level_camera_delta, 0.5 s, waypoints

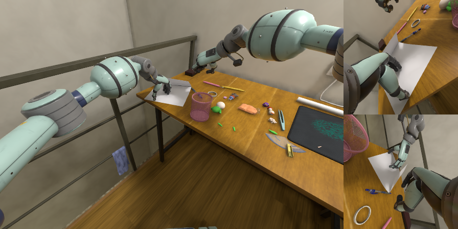R 151 258 645, 7 84 54, -99 0 13, 14, tips 18 26 106, 17 67 107, 6 43 74, -10 40 66. L -55 369 621, -11 98 13, -70 2 -72, 72, tips 13 -4 124, 21 -92 125, 4 -90 125, -12 -92 122. Camera 1124, 0 63 78, 100 0 0

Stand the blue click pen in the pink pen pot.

R496525507500500500501t500500500i500501500m500500500r500500500 L501504493496474497499t503501501i500501500m500499500r500500500
